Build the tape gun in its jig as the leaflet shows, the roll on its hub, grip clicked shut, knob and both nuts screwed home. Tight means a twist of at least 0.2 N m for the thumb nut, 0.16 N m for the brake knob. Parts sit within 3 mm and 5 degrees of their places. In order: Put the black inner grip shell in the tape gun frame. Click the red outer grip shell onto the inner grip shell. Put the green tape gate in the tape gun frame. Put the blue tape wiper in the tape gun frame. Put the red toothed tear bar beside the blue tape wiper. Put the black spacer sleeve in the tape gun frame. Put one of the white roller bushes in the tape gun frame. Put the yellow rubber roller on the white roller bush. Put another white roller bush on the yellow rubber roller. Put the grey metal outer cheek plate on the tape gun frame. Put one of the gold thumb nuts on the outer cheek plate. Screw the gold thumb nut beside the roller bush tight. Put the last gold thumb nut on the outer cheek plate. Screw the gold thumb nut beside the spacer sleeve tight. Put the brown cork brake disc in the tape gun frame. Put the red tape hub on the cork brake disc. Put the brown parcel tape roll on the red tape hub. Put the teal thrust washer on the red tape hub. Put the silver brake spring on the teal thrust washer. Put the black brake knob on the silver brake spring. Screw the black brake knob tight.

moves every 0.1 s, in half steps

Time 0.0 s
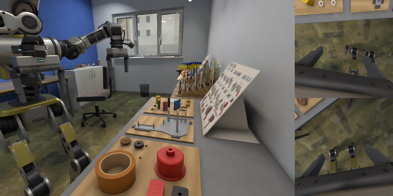C517 R415535366500600500446500416110e360483319 L460528453500600500446500416110e436464521

hold
B501500504
B502500516
B504500531
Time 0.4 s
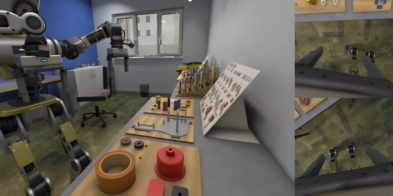C517 R418535368500600500449500414110e363483319 L460528457500600500449500414110e435464522

R501500502 L500500503 B505500545
B507500556
R501500502 B508501564
R501500502 B509501569
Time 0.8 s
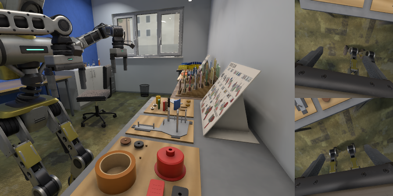C517 R432535381500600500465500406110e385483323 L457528476500600500465500406110e422465535

B509501571
L498500501 B508500568
B507500562
L500500500 B506500553
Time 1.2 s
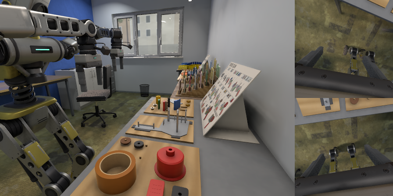C517 R445535398500600500484500401110e411483332 L450528496500600500484500401110e403465548

B505500541
L502500499 B504500526
R499500498 B502500511
R499500496 L500500497 B506500502
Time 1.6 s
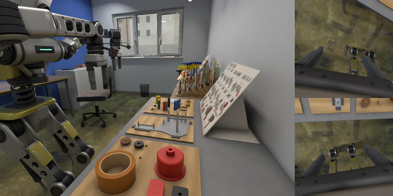C517 R448535404500600500491500400110e421483338 L447528503500600500491500400110e395465551

B517500499
B531500499
B543500500
B552500500
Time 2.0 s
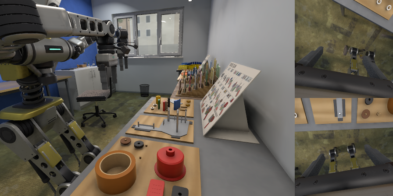C517 R463535403500600500491500400110e433483336 L462528501500600500491500400110e407464550

L503500500 B558500500
B561500500
B561500500
B558500500
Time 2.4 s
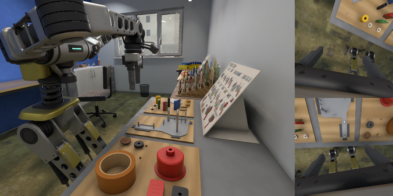C517 R490535400500600500491500400110e459483334 L489528498500600500491500400110e434464548

B551500500
B541500500
B530500500
B517500500
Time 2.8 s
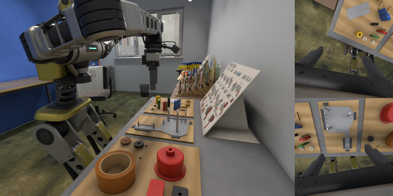C517 R507535398500600500491500400110e478484332 L506528497500600500491500400110e453464546

B506500497
B501500484
B503500466
L502500496 B506500452
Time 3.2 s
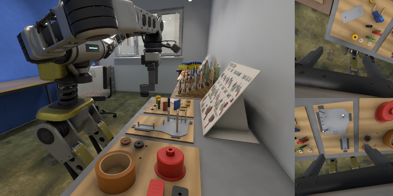C517 R505535392500600500484500401110e475483328 L512528490500600500484500401110e461464543

B507500447
B506500451
B505500463
B503500482
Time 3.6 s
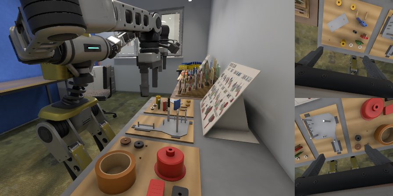C517 R502535379500600500471500404110e463484320 L521528475500600500471500404110e479464534

L500500503
hold
hold
hold
hold
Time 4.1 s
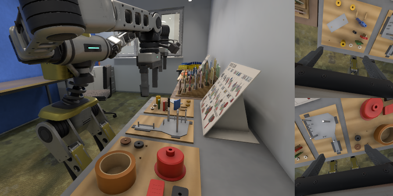C517 R502535379500600500471500404110e462484319 L521528476500600500471500404110e480464534

hold
L506500500497502497500
L514500498496506493500
L521500497494510487500e492504507
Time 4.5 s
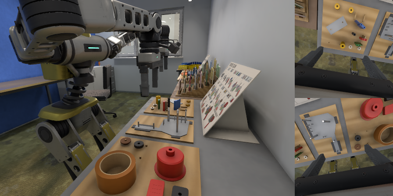C517 R502535379500600500471500404110e462484319 L523528475503600498469499405110e480465535

L527500498493516482500e489504509
L533498495492520478500e488510513
L542496493489522472500e486514515
L547492491488526468500e483516517
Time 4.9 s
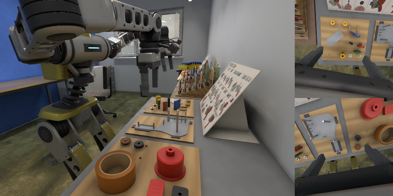C517 R502535379500600500471500404110e462483319 L532528474521597488453499411110e477467537

L552486489488532462500e482520519
L555480487492536457500e480524520
L556472483494540450500e480528520
L555464478495544446500e482534521
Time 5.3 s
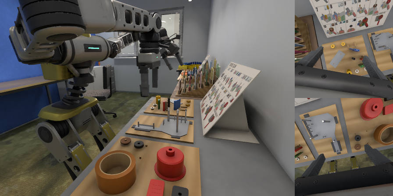C517 R502535379500600500471500404110e462484319 L544522470547584472432514428110e473472541

L551454474497546439500e480534520
L546444468500548433500e482538519
L539434463505550427500e486540515
L528426459507550420500e486544515
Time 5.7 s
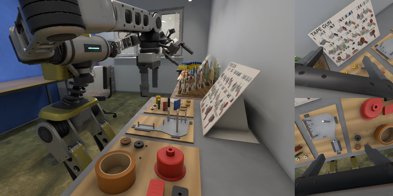C517 R502535379500600500471500404110e462484319 L553509463569553450427553457110e470479545

L516416454509548416500e489548515
L502412453512544413500e495548510
L487412455515542407500e497544505
L473414457517540403500e500548506
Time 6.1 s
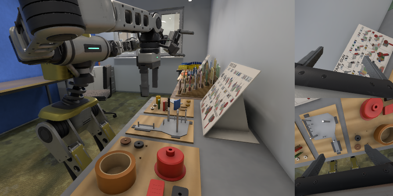C517 R502535379500600500471500404110e462484319 L553493454571515431462590480110e468489547

L463424463521536402500
L458440467525530401500
L457460471528526401500
L454476474529522403500
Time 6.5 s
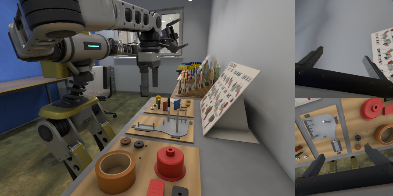C517 R502535379500600500471500404110e462482319 L542478446546480413542591501110e469497547

L452498473531520404500
L450514467534520404500
L449532462535522406500
L449550462536524408500
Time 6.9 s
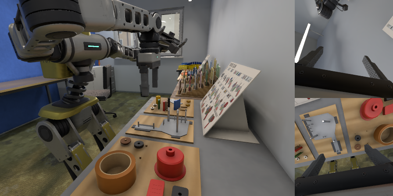C517 R502535379500600500471500404110e462483319 L531483439514480403592538506110e474507544

L452568463537526409500e532522482
L456580464540528412500e535516480
L461588470540532415500e537518476
L470598478539534421500e537512473
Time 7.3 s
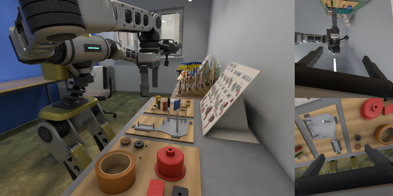C517 R502535379500600500471500404110e462484319 L523498432489504401597480489110e481512539

L480604486541536425500e537508473
L489602496542538426500e538506470
L497600505543540431500e536500471
L505594514544540438500e536494471
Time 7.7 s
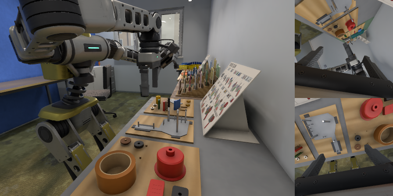C517 R502535379500600500471500404110e462483319 L520524431474548417559439446110e489513533

L511586522544542443500e534492473
L516576531543542446500
L522562537543542452500
L523550541544540459500
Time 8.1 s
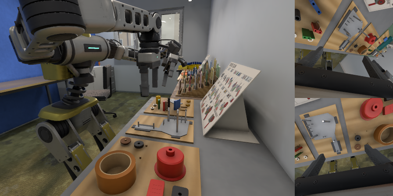C517 R502535379500600500471500404110e462484319 L524539438477581446512447416110e496512527

L527540543542536463500
L528528544541534467500
L528516542537530473500
L529508539536526477500e520478480
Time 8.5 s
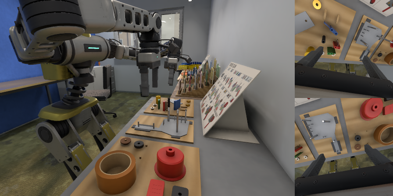C517 R502535379500600500471500404110e462484319 L529544447487596474483472406110e501509522

L525504534531522481500
L521500530527518485500
L518496524522514489500
L516496518516510491500
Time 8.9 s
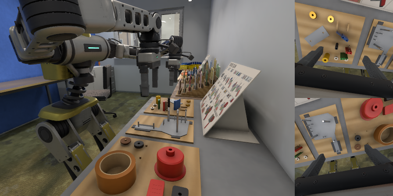C517 R502535379500600500471500404110e462484319 L535544454498600497466496406110e504506518

L509498513510506494500
L504498507
hold
L500500500500500500500
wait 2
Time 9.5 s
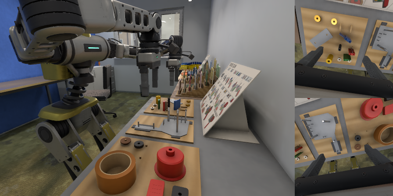C517 R502535379500600500471500404110e462484319 L536544455500600500464500407110e504505518

R501504489500506500460
R503510476500514500460
R509520455500526500460
R513528433500540500466
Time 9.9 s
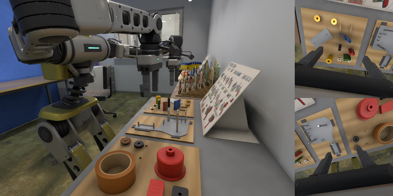C517 R503537374500600500460500408069e459485316 L536544455500600500464500407110e504505518

R514536413500550500500
R518538402500556500500
R518538399500558500500
R518538402500558500500
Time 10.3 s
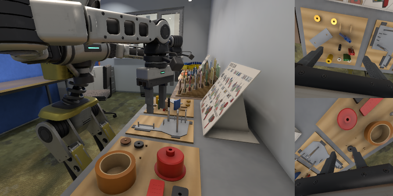C517 R507545353500600500427500432044e450490309 L536544455500600500464500407110e504505518

R519540404500558500500
R519540404500558500500e473510484
R518542402497558500500
R519542404497558500500
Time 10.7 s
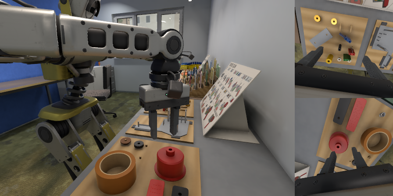C517 R510554332500600500405500470044e444493305 L536544455500600500464500407110e504505518

R518542402500558500500
R518540402500558500500
R516538412499552498500
R513534430499542498500
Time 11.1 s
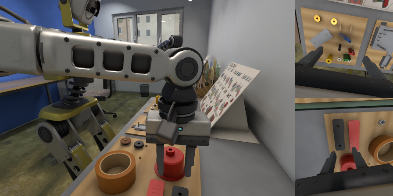C517 R514563310499600500401499513044e443497305 L536544455500600500464500407110e504505518

R510526454499526498500
R504520478499514498500
R501512492
R500504497
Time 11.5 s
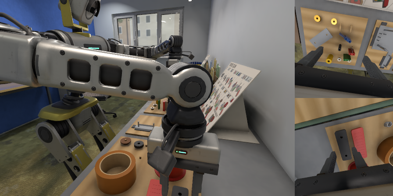C517 R515568304500600500404500527044e444500305 L536544455500600500464500407110e504505518

hold
hold
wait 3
R501500502
hold
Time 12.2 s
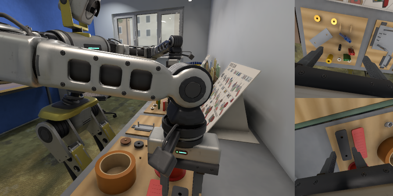C517 R515568304500600500404500526044e444500305 L536544455500600500464500407110e504505518

hold
hold
R501508504
R501520510
R501536513
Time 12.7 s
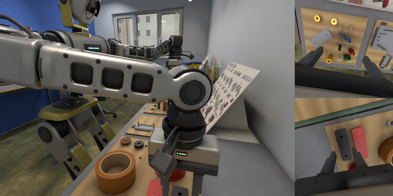C517 R515570305500600500404500526044e445500305 L536544455500600500464500407110e504505518

R501546513500502500500
R499542508
R503532503500500500500
R501522502
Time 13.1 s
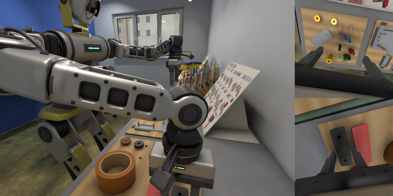C517 R516579307500600500404500527044e446504307 L536544455500600500464500407110e504505518

R501514502
hold
R500502500
R500500500500500500460
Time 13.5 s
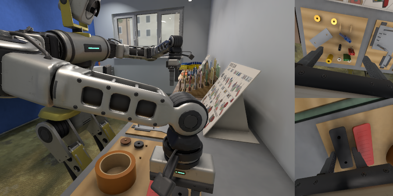C517 R516581307500600500404500527044e447505307 L536544455500600500464500407110e504505518

R500500500500500500460
R500500500500500500465
hold
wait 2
R500486500
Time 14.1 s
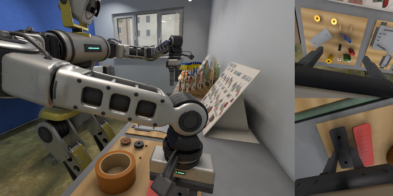C517 R516580307500600500404500527035e447505307 L536544455500600500464500407110e504505518

R500470500
R500450503500498500500
R498436507500496500500
R496432520501490502500
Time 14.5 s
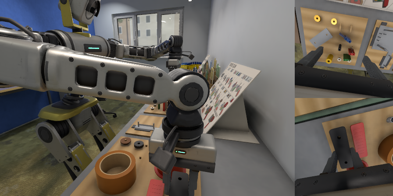C517 R515569308500600500403500525035e445501306 L536544455500600500464500407110e504505518

R491440535501482502500e492468494
R481458564500470500500
R474476589500456500500 L500500500
R473490603500448500500
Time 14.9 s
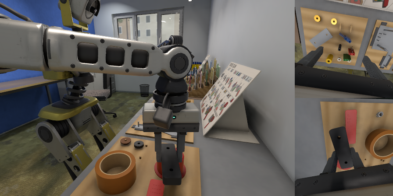C517 R511560324500600500400500498035e443496304 L536544455500600500464500407110e504505518

R474496607501446502500
R474500610501446502500
R472500612501446502500
R473500609500446500500
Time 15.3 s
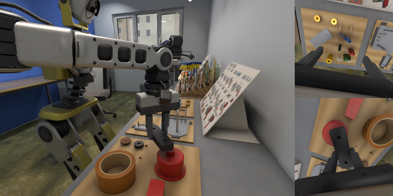C517 R506560348500600500409500458035e447496306 L536544455500600500464500407110e504505518

R473500606500446500500e539494524
R473498609501446502500e548494530
R474498610501446502500e553498539
R475500609501446502500e556500546
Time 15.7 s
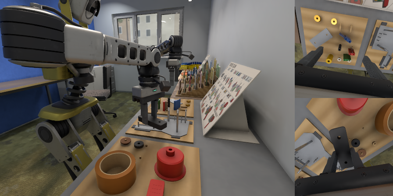C517 R500560372499600500434499424035e457495313 L536544455500600500464500407110e504505518

R477502608500446500500
R478508599502452499500
R479514585503458500500
R484522561501468502500
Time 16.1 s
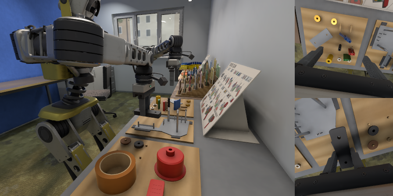C517 R496562393499600500465500406035e469497325 L536544455500600500464500407110e504505518

R489530539500480500500
R494536521502490499500
R498536510502496499500
R500528503500498500500
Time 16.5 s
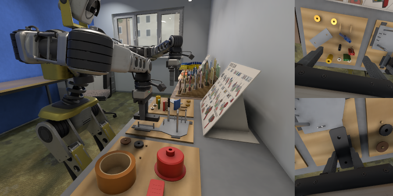C517 R495570397500600500472500404035e472501330 L536544455500600500464500407110e504505518

R500518500
R502508499
hold
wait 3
R499500498
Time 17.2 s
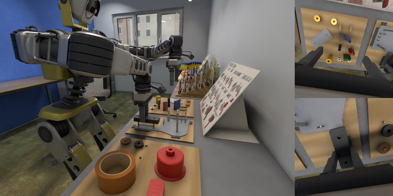C517 R495572397499600500472500404035e472502330 L536544455500600500464500407110e504505518

hold
hold
hold
R497504500
R496506501499500498500
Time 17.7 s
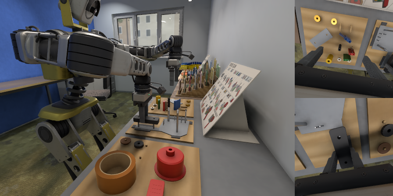C517 R494572397500600500472500404035e472502330 L536544455500600500464500407110e504505518

R496508501
R498510501
R500510500
R500508500
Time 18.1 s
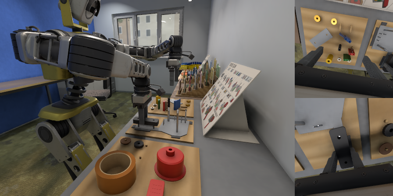C517 R494574397500600499472499404035e472503330 L536544455500600500464500407110e504505518

hold
R500502500
hold
hold
R500506500
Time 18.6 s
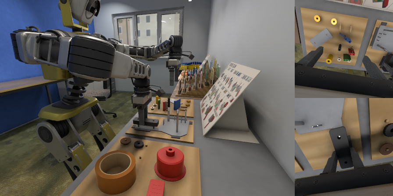C517 R494575397500600499472499404035e472504330 L536544455500600500464500407110e504505518

R500514500
R500518500
R498518501
R498514501
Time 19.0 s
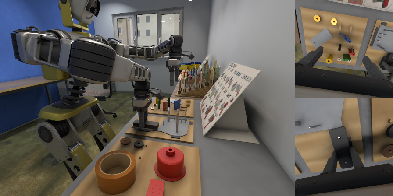C517 R494578397500600499472499404035e472506331 L536544455500600500464500407110e504505518

R500510500
hold
hold
hold
R500500500502500499514
